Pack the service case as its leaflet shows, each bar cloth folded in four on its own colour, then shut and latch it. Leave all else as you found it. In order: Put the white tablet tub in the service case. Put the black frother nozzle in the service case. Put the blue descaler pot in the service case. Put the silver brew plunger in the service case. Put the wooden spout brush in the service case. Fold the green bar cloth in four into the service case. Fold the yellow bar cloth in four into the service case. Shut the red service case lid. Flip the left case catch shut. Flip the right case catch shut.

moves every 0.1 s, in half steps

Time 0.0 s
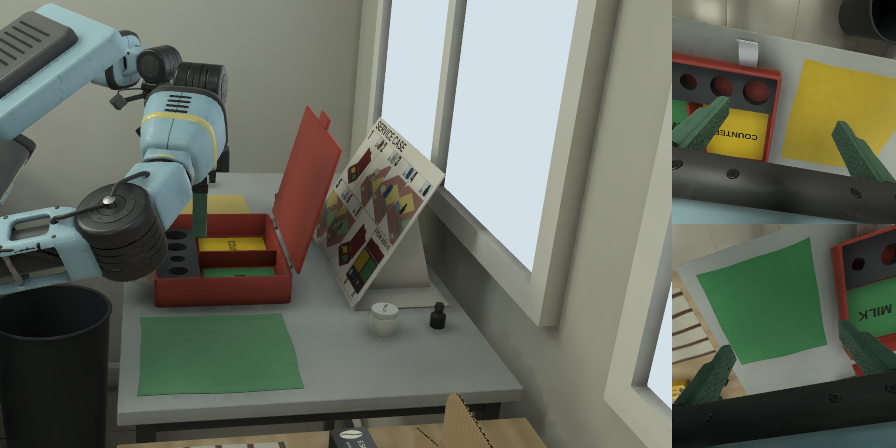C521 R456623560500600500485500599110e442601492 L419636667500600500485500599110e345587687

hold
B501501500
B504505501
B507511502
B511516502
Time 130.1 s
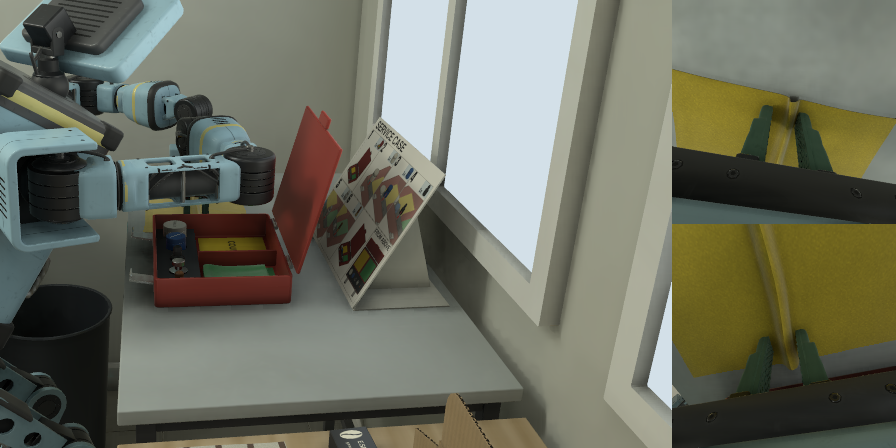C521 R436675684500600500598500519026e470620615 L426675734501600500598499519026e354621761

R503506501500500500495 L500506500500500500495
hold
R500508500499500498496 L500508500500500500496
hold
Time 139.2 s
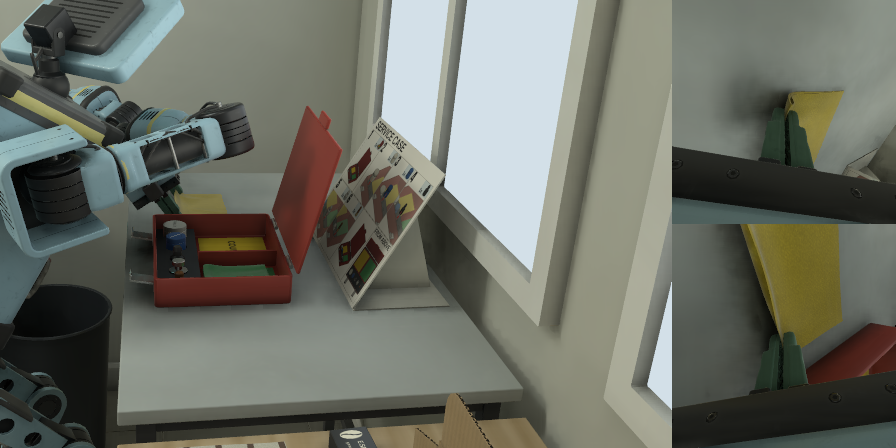C521 R427672683556582511581443515002e456604634 L417672732555583510581444516002e321626766

R492506498 L492506498
R496502500
hold
hold
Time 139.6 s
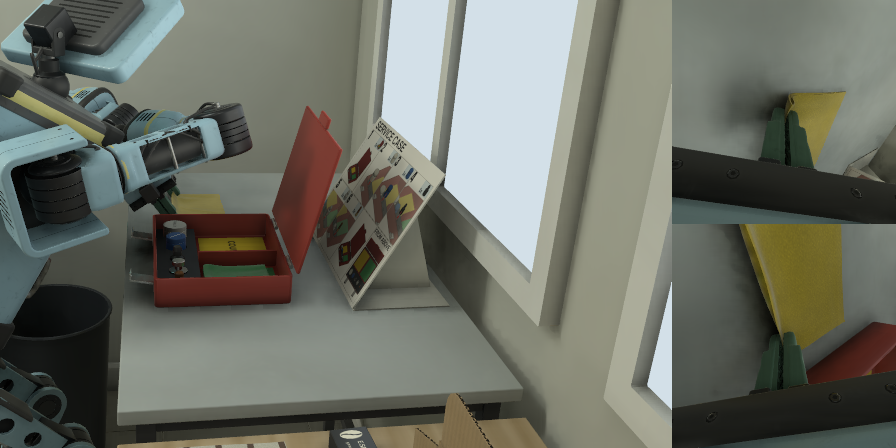C521 R426673683556582511581443515002e455605635 L416673732556582511581443516002e320626766

R500500500
R500500500500500500514 L500500500500500500514
R500500500500500500507e495492503 L500498500500500500507
R500498500500500500514e496482500 L498498501500500500507
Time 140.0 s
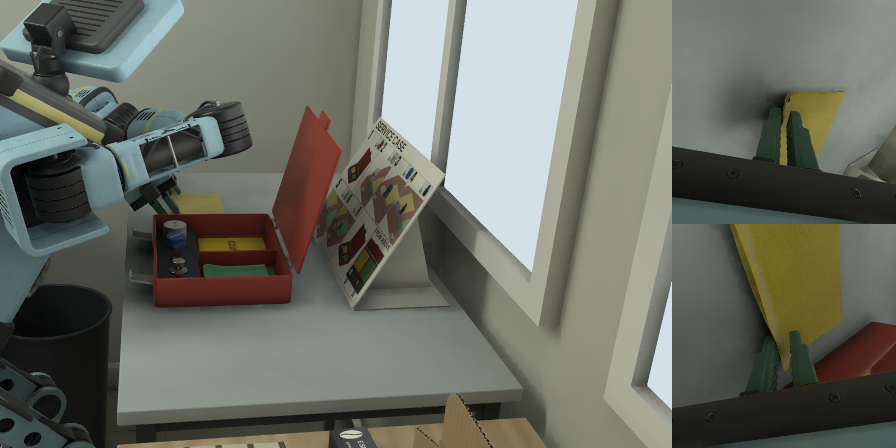C521 R426673683556582511581443515011e455604635 L416673732556582511581443516010e320626766

R497498499e496484500 L498498501
R500498500e497496502
L500500500
R500498500 L500498500
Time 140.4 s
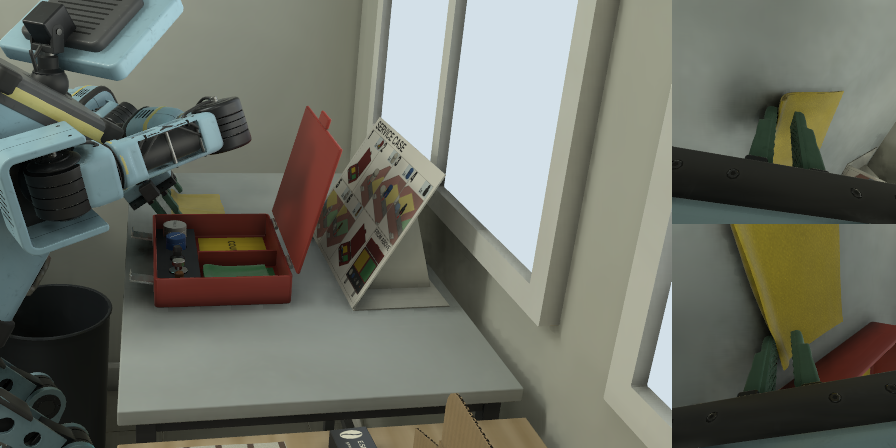C521 R426672683556582511581443515016e455602635 L416672732556582511581443516016e320625766

R497496499 L497498499
R496492500500500500504 L495492498500500500504
R490488499 L492488498
R489484497500500500506 L489484497500500500503
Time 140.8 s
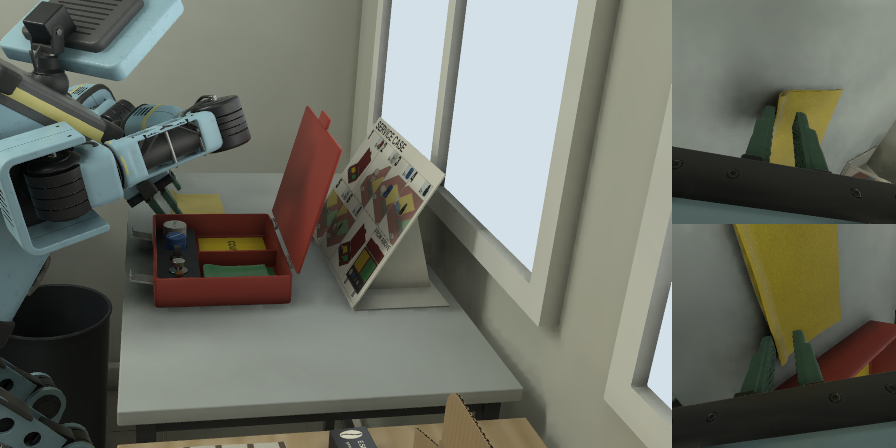C521 R424670682556582511581443515023e454601635 L415670732556582510581443516023e319625766

R489482497e489482504 L487480498
R487480498500500500503e489472501 L487478498500500500503
R487478498 L486478496
R489476497500500500504 L489474497500500500504
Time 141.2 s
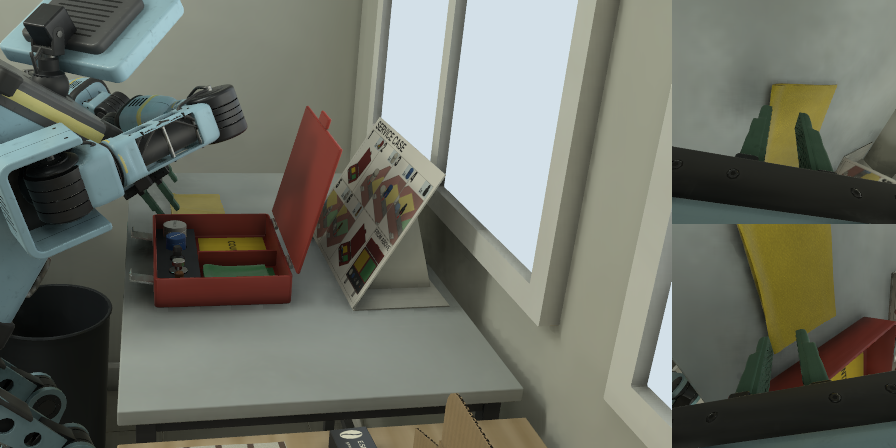C521 R422666682556582511581443515030e452597636 L412666731556582511581443516030e316623766

R490478499e491480500 L489476497
R490480499e488472500 L492478498
R495486498 L496488500
L498496501
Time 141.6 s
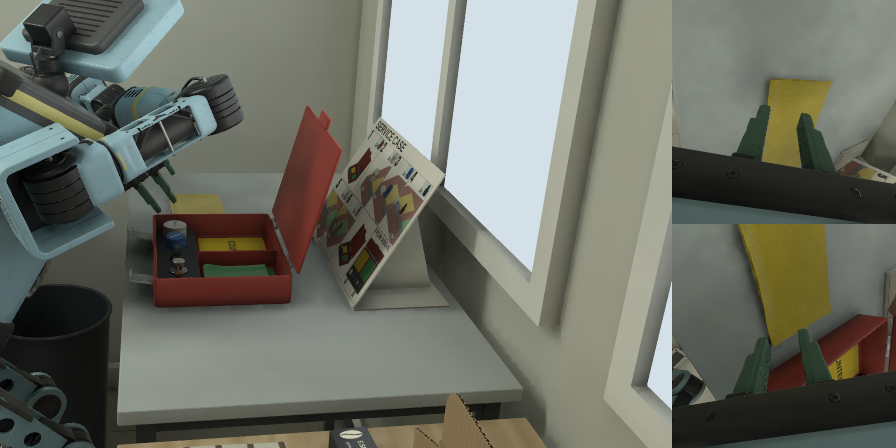C521 R420662681556582511581443515030e450592635 L410662731556582510581443516030e315621766

L500500500
hold
R501500502
R505498502501504502500 L500498500498496501500
R511494503502510503504 L502496499496490500504
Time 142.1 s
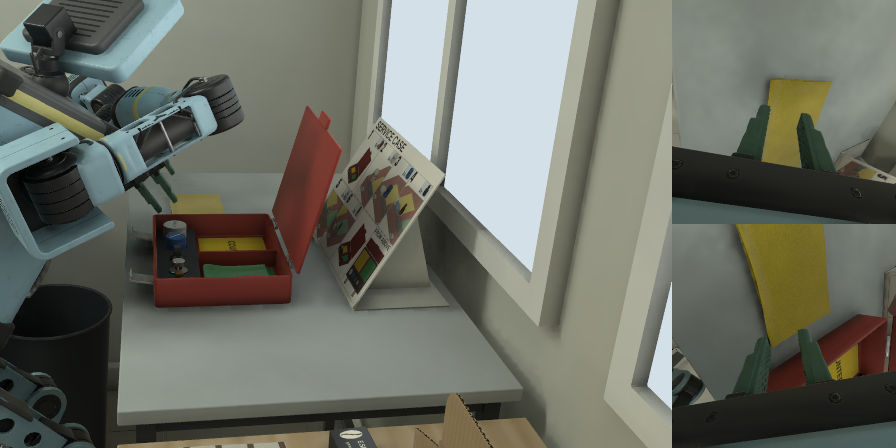C521 R421662682556582510581443514030e451592635 L410662731556583511581443517030e315621766

R520492503501516506500 L503492496494486501500
R525492504502520508500 L500490496490482503500
R529490507503524510500 L502490495489476504500
R530488508504526511500 L503490494489474504500
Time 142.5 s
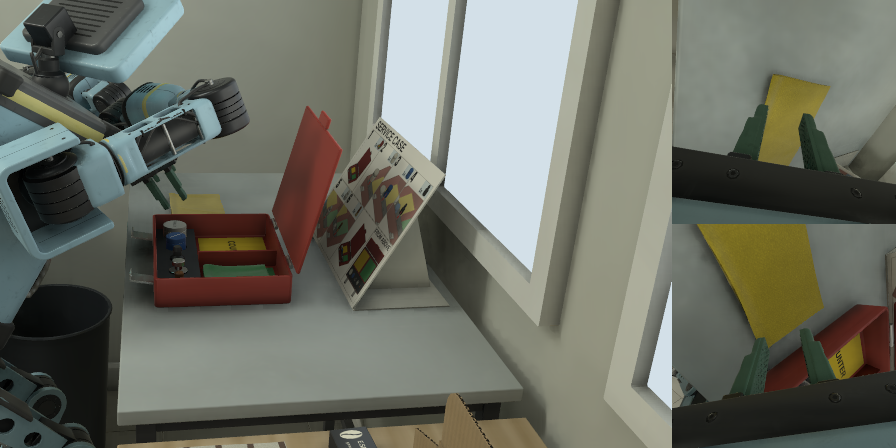C521 R426660683552585504585448500034e454593632 L411660730552584513578447532034e319621766

R530490508504528511500 L504490491489474504500
R530492508504528511504 L503492489489474504500
R526494510504528511500 L503492489489474504500e532490500
R526494513504528511500 L504492491489474504505e531486499
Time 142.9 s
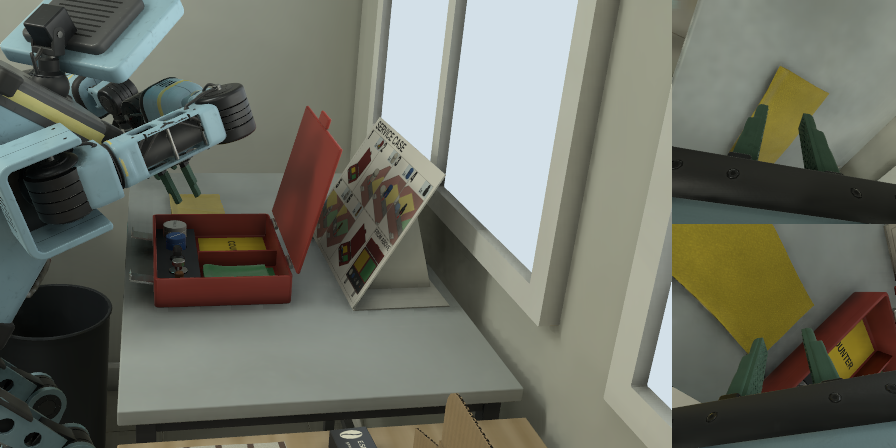C521 R431658684545589497588455483038e457595629 L411658728548587515572452549034e326620766

R523494512504526511500 L504494491490474506500
R523494512506526510500 L505496488489474504500
R523498512504528511500 L505498488489474504500
R521496513504528511500 L505496488489474504500
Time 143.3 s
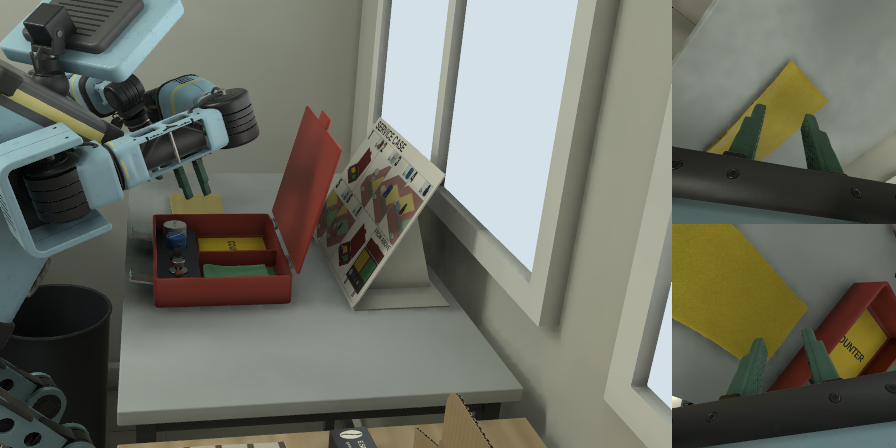C521 R437657687535593491585464461038e459597628 L412657725541590516561460569039e332618766

R518498513504528511500 L504498486489474504500
R516498512504528511505 L504498486489474504500
R514498513504526511500 L504500486489474504500
R512498514504526511500 L507500487489474504504
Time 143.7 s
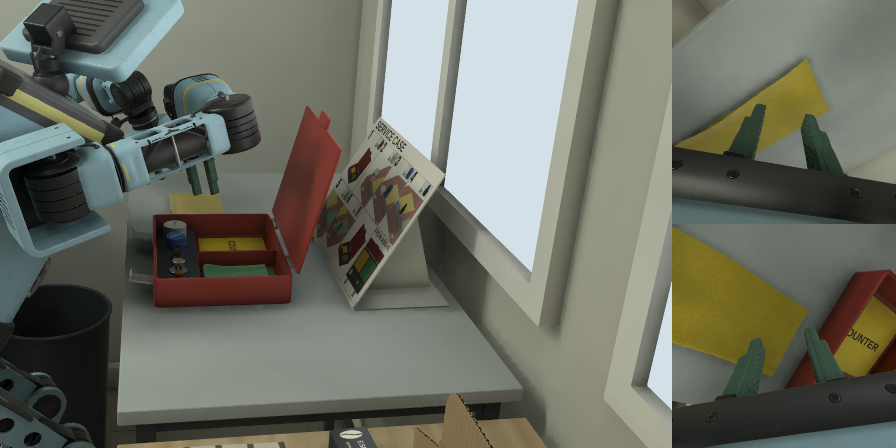C521 R441656690524596488578473443043e460599627 L413656723535592516547468583039e338618765

R510500517504528511500 L506502483489474504500
R508504523506528510500 L506502483489474504500
R507506528504528511500 L507502480489474504500
R506506531505528513503 L509504475489474504500
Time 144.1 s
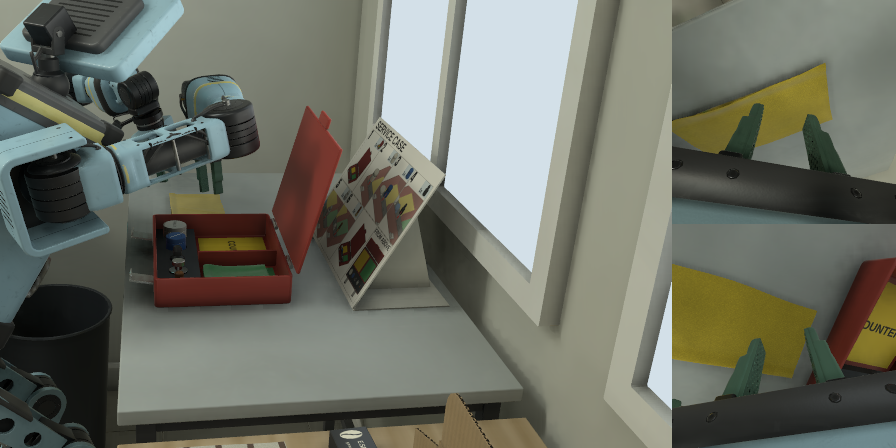C521 R443657695513598487566482427043e460602629 L414657718529595514530477593043e345618764

R505508534504526511500 L510506474489474504500e535496489
R504510537504526511496 L509508472489474504503
R503510537506528510500 L510510474489474504500
R503512537506528510500 L510512474489474504500
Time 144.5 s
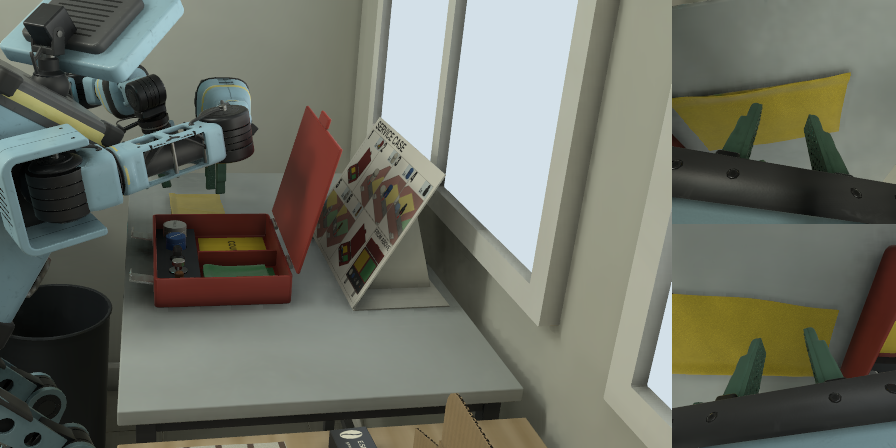C521 R444659703501599489550490414042e457606633 L417659713523597511511486598046e352619762

R502512536504528511500 L510514476489474504497
R504514532504528511500 L509514479489474504500
R503516526504526511500 L509516483489474504500
R500518521506526510505 L510518485489476504500
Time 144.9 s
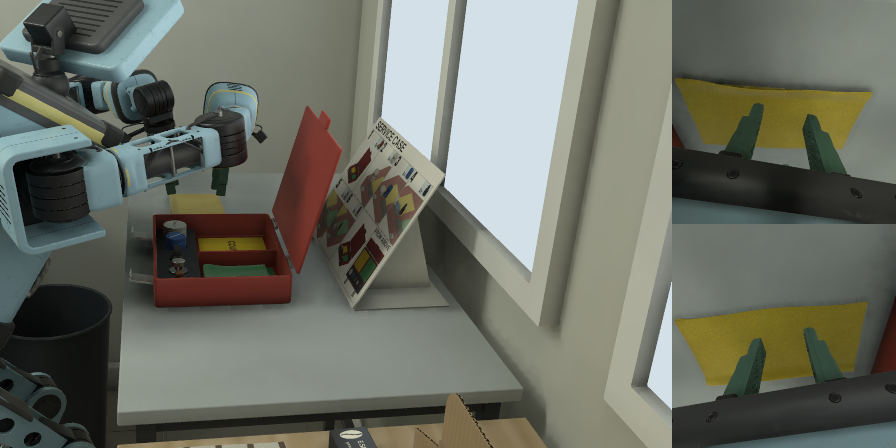C521 R444662710490599492532496405042e454610637 L419662708518598507491495599043e357621760

R498520513505522509500 L509522491490480503500
R497526504502516508500 L507526496492484502500
R493532499502510503500 L507534501
R490538499501504502505 L507538501
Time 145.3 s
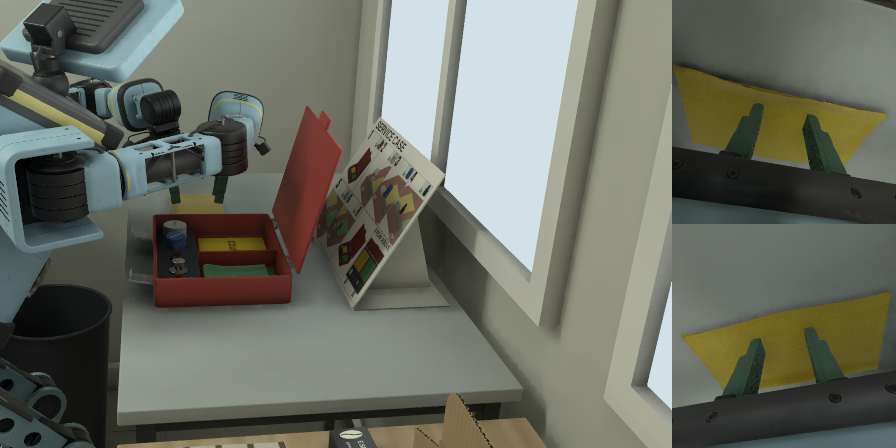C521 R443668711484599496520499402047e455614636 L420668707516599503480500598043e359625759

R492532498500500500497 L505532502
R495522498 L504522503
R497512499 L503512501
L500504500
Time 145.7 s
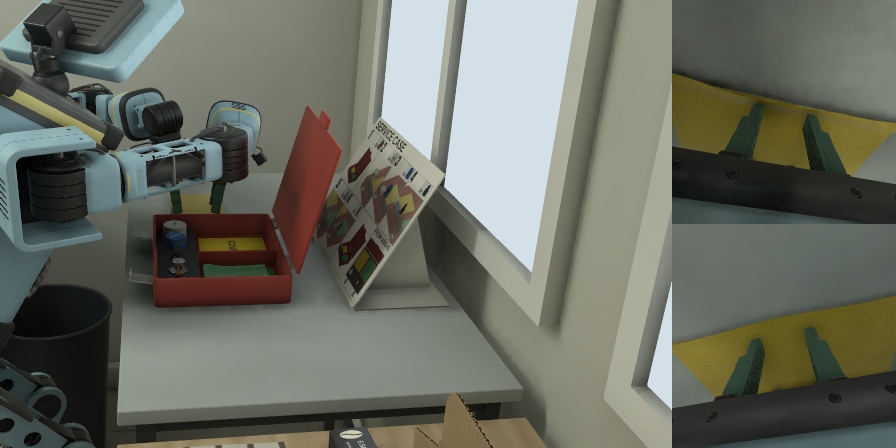C521 R442673711484599496520499402044e456617636 L421673707516599503480500598043e358628759

hold
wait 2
R500502500 L500502500
R500506500 L500506500
R502508499 L500508500
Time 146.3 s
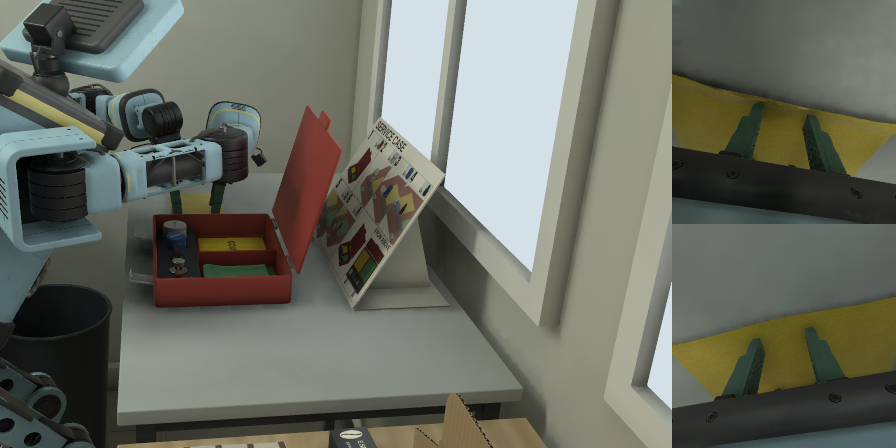C521 R442673711484599496520499402044e456617636 L421673707516599503480500598043e358628759

R502508499 L500508500
R500508500 L500508500
R500508500500500500497
R500510500500500500490
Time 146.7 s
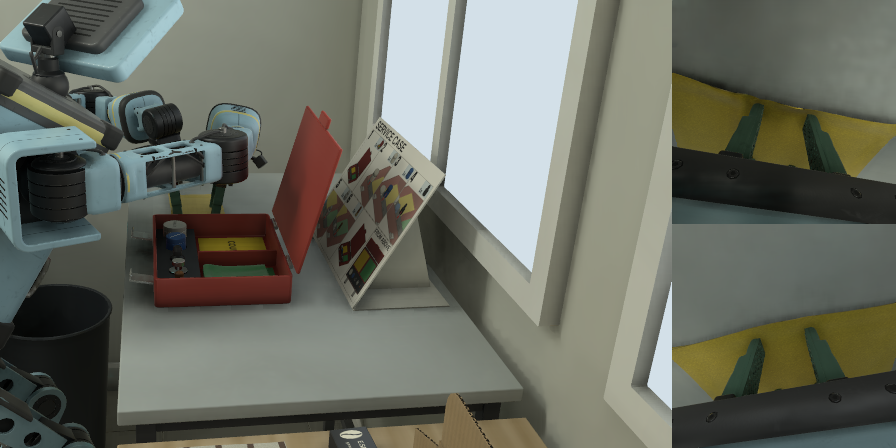C521 R442674711485599497520500402042e456617636 L421674707516599503480500598043e358629759

R500508500500500500505 L500506500
R499508498498500501509
L501508502
R500508500
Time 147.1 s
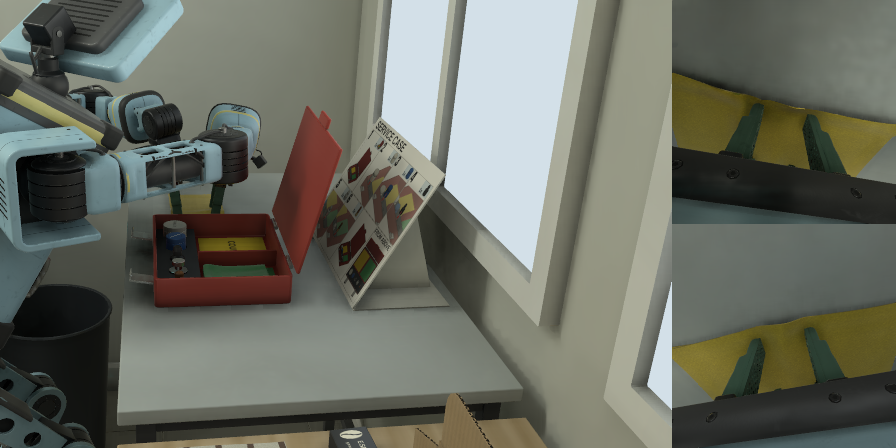C521 R442674711484599497520500402043e456617636 L421674707516599503480500598043e358629759

R500508500500500500495 L498508501500500500495
hold
hold
hold
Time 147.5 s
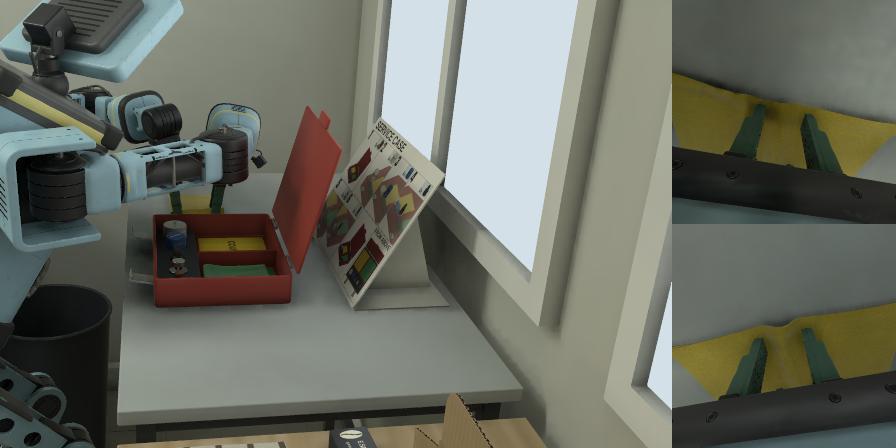C521 R442674711485599497520500402039e456617636 L421674707517599503480500598039e358629759

R500508500498500501495 L500506500498500501496
hold
R500508500500500500496 L501508502501500502495
hold
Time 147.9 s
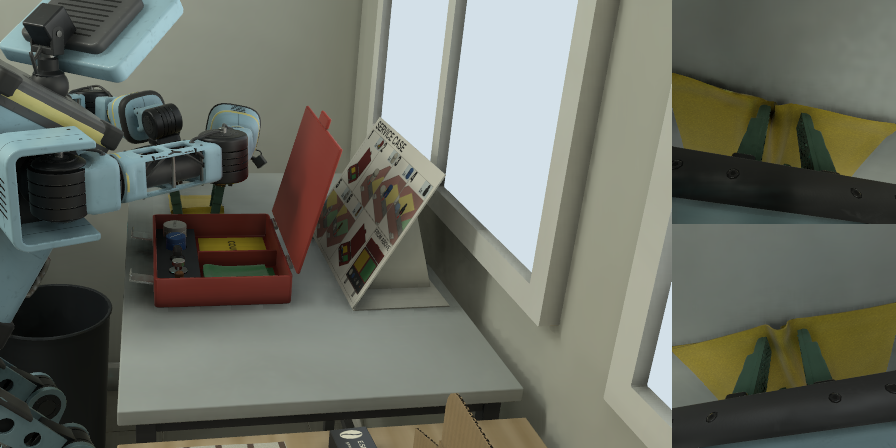C521 R442674711485599497520500402030e456617636 L421674707516599503480500598030e358629759

R502508499498500501495 L500508500500500500495
hold
R500508500500500500496 L498508501500498500496
hold
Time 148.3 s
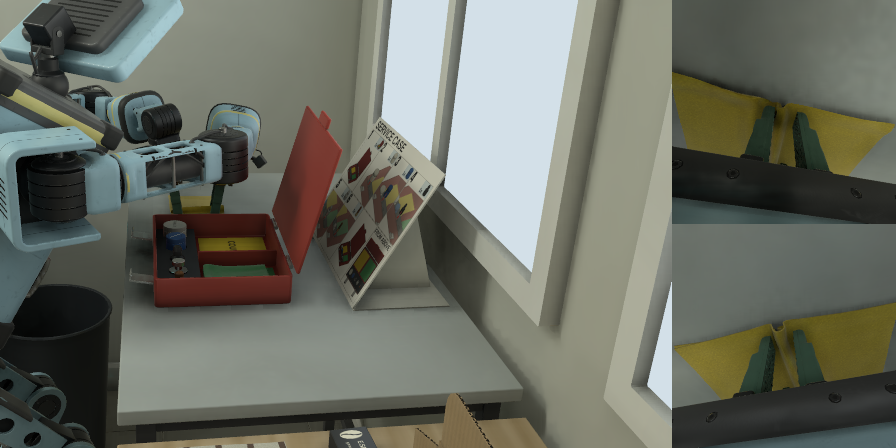C521 R442674711485599497520500402021e456617636 L421674707517598503479500598021e358629759

R500508500498500501495 L500508500499500503495
hold
R500508500500500500495 L499508503500500500496
hold
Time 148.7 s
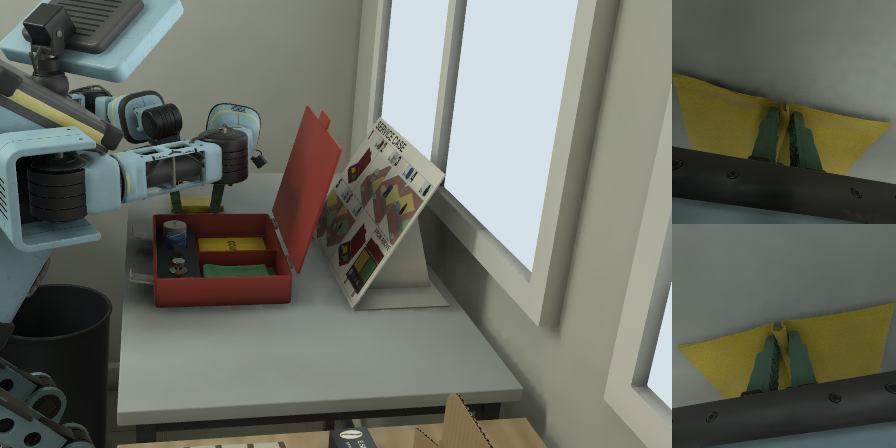C521 R442674711485599497520500402012e456617636 L421674707517599503479500598013e358629759

R501508497498500501497 L500508500500500500496
hold
R500508500500500500497 L500508500501500502497
hold
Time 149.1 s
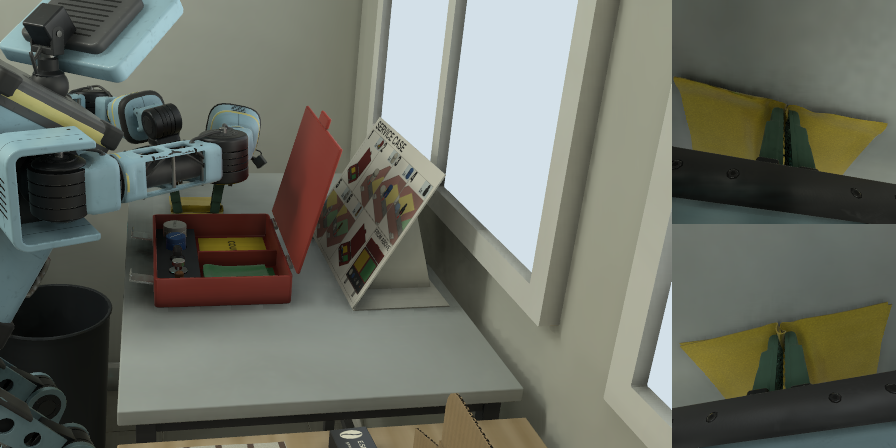C521 R442674711485599497520500402005e456617636 L421674707517599504479500598004e358629759

R500510500498500501497 L500506500498500501497
R500508500
L498508501
R502508499500500500500
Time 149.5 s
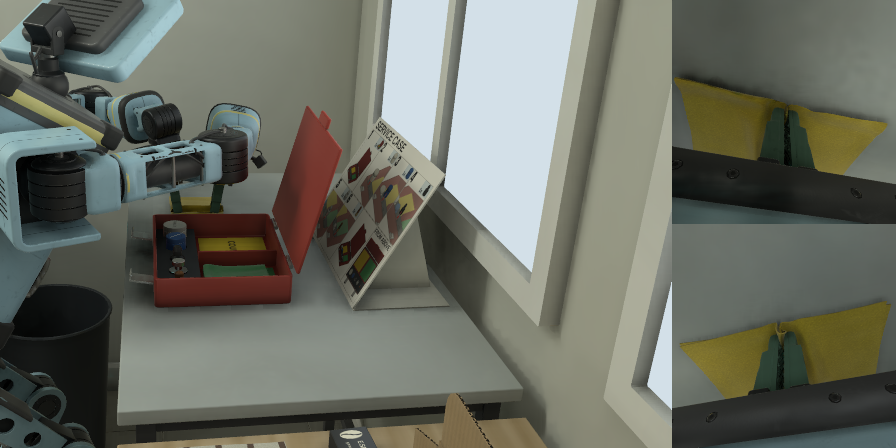C521 R442674711484599496520500402003e456617636 L421674707517599503479500598003e358629759

hold
L500508500501502502500
hold
hold
R501502502 L498502501
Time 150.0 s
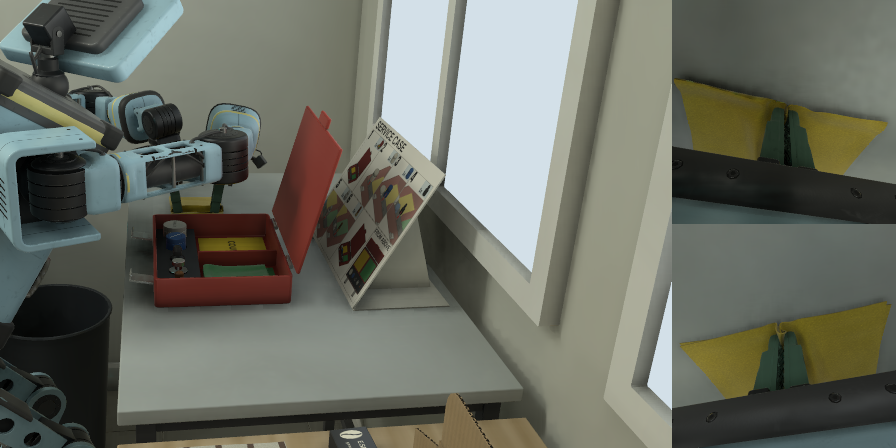C521 R442674711484599497520500402003e456617636 L421674707517599503480500598003e358629759

R501494502 L499494503
R501482502500498500500 L499482503499498503500
R500470500 L500472500
R500464500 L500466500
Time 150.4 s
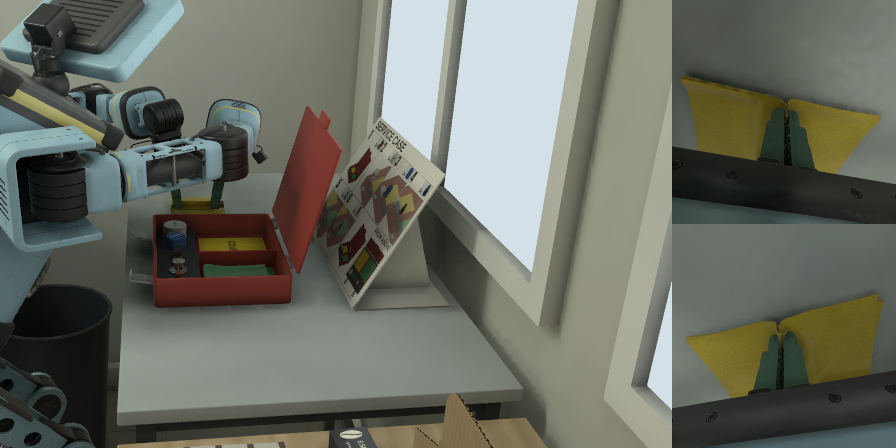C521 R442671711484599496520500402003e456615636 L421671707515599503479500598003e359627759

R501460497 L500462500
R499460498 L500460500
R500460500 L501460497
R500462500 L501460497
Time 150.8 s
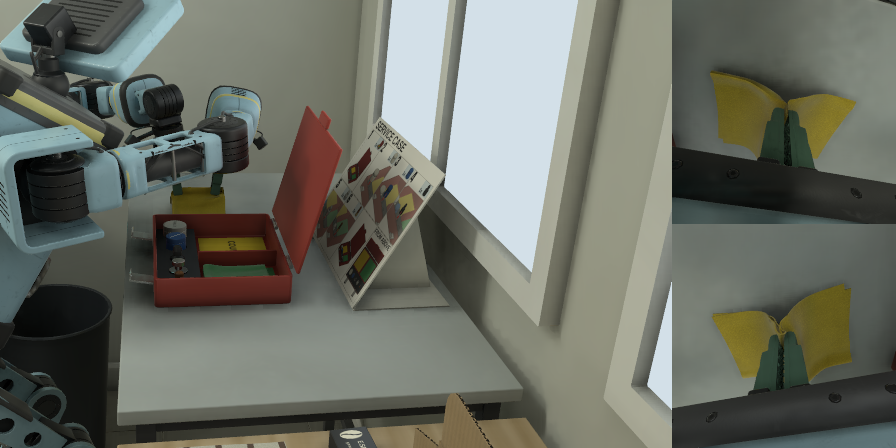C521 R442663711484599496520500402003e455611636 L421663707515599503479500598003e360623759

R501460502 L500460500
R500460500 L500462500
R500460500500502500500 L500460500
R501460497500506500500 L501460502500506500500
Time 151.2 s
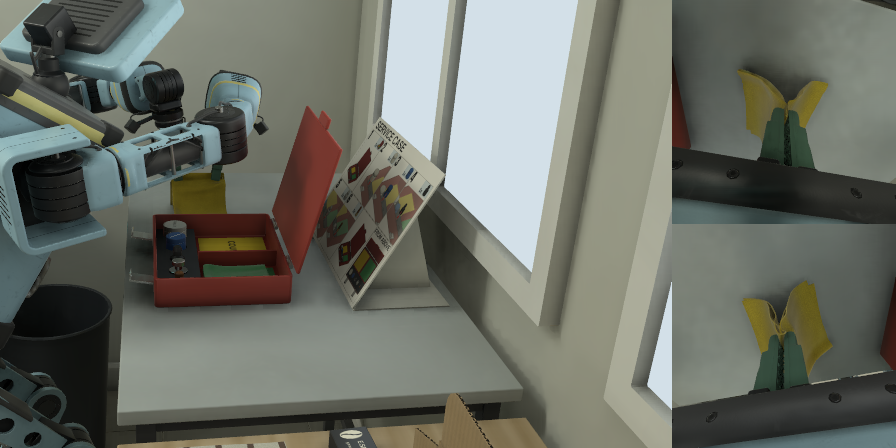C521 R442653711484599497520500402003e454606636 L421653707515599503479500598003e361619758

R503460496500512500500 L500458504500512500500
R505462497500514500500 L503462505500514500500e498476501
R507466496500514500500 L506468506501514502500e498476501
R511472496503518501500 L509472509503518501500e499470498
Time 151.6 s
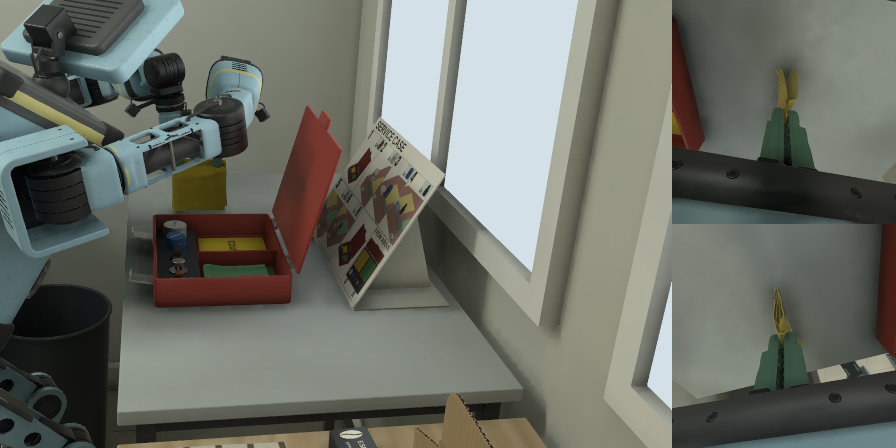C521 R443645710484599498510500401003e454602635 L422645708515599502489500599003e361614758

R517476497504522500500 L515476510504522500500e499468498
R520484498504522500500 L518484513504522500500e501478497
R521484497504522500500 L524484514504522500500e510484492
R521482497506522499500 L524482514504522500500
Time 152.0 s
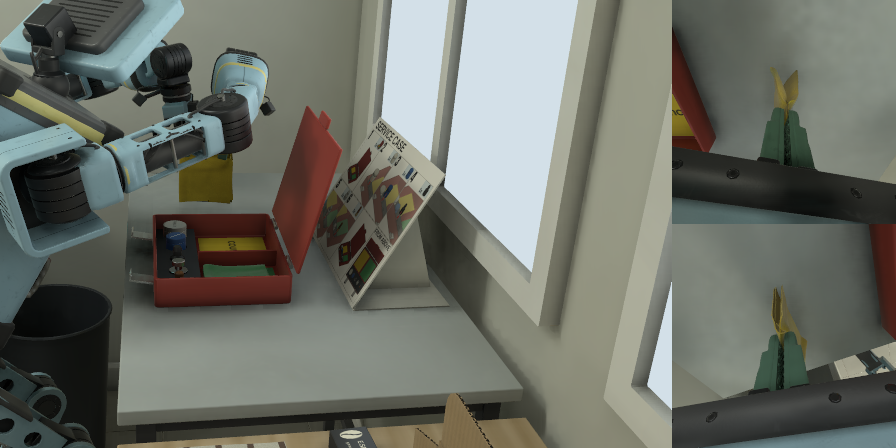C521 R447640710484599504494503400003e457599631 L426640711516599502505497600003e362608757

R521488497504522500500 L523486512506522499500
R521484497504524500500 L521484513506522499500
R520482498506524499500 L519482514506522499500
R517482497506522499500 L519484514504522500500
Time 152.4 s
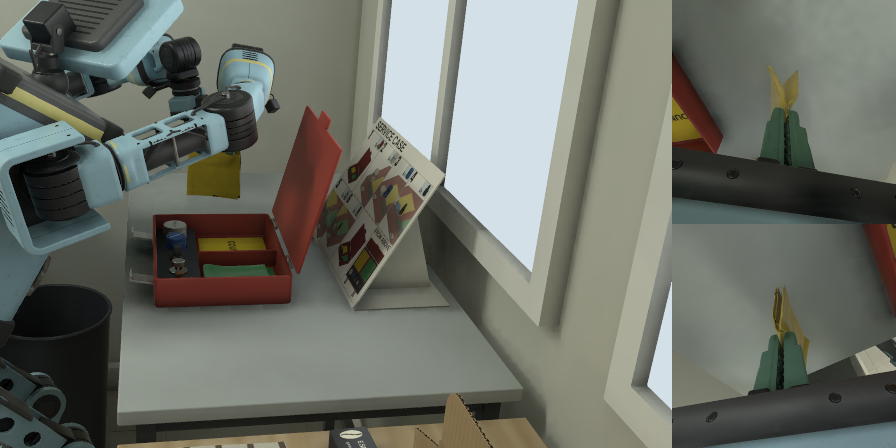C521 R451637709486598511477507403003e460597628 L431637714517599504522493597003e364607756

R516484496504522500500 L523486512504524500500
R517486497503522498500 L523486512505524497500
R517488497505522497500 L520486512505522497500
R515488498505522497500 L520486512505522497500
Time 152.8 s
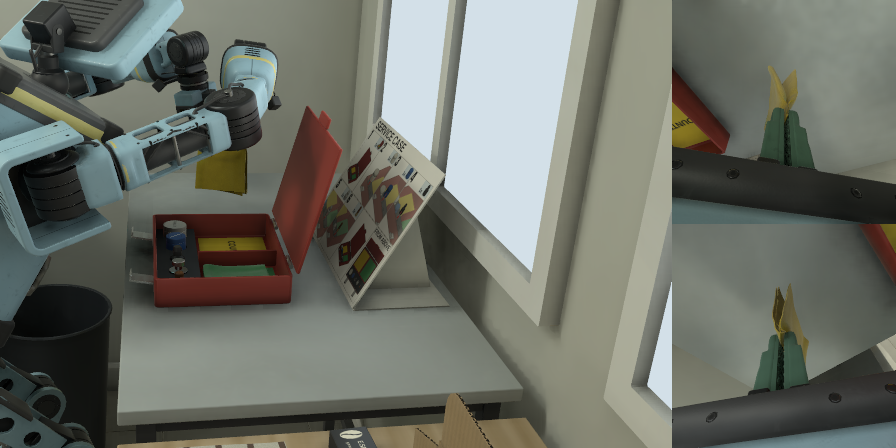C521 R455634708490598516462511408003e461595624 L436634716518598504538489592003e366606755

R515488498503524498500 L522486511505522497500
R517488497503524498500 L525488511505522497500
R517490497503522498500 L525490511505522497500
R517490497505522497500 L525490511505522497500
